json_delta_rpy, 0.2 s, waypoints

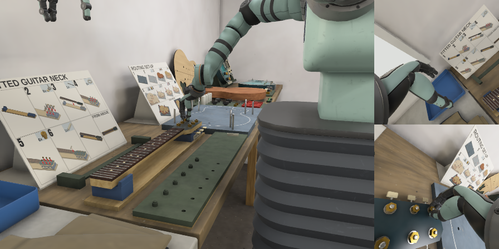R 484 -367 58, 0 1 -100, 80 -61 0, 5, tips 11 30 105, 20 47 106, 6 49 105. L 501 253 390, 0 0 -100, -100 0 0, 70, tips 12 2 105, 18 -80 105, 3 -81 105. Base. Camera 77 774 329, 32 -92 -24, -94 -33 0

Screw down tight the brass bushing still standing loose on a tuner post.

{"right": {"position": {"x": 0.7, "y": 0.8, "z": -0.6}, "rotation": {"roll": -0.3, "pitch": 0.5, "yaw": -25.0}, "grip": 0.04, "thumb": {"thumb_x": 2.6, "thumb_y": 1.5, "thumb_z": -0.1}, "index": {"index_x": 0.0, "index_y": -1.5, "index_z": -1.3}, "middle": {"middle_x": 0.0, "middle_y": 0.1, "middle_z": 0.2}}, "left": {"position": {"x": 0.3, "y": 0.3, "z": -0.3}, "rotation": {"roll": -0.1, "pitch": 0.0, "yaw": 0.0}, "thumb": {"thumb_x": 0.1, "thumb_y": 0.0, "thumb_z": 0.0}, "index": {"index_x": 0.0, "index_y": -0.1, "index_z": 0.0}, "middle": {"middle_x": 0.0, "middle_y": -0.2, "middle_z": 0.0}}, "base": {"forward": -0.1, "left": 0.0, "turn_left": 0.0}}
